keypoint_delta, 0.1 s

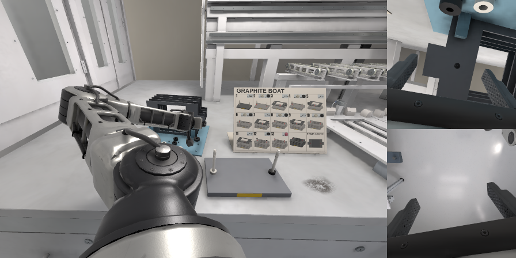R 243 237 -603, 0 100 0, -23 0 97, 110. L -2 328 686, 18 43 88, -98 0 20, 105. Base. Head 77 28. Camera 1260, 0 47 88, 100 0 0

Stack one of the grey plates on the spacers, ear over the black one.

R500500500 L502501508 B500500500 E499500
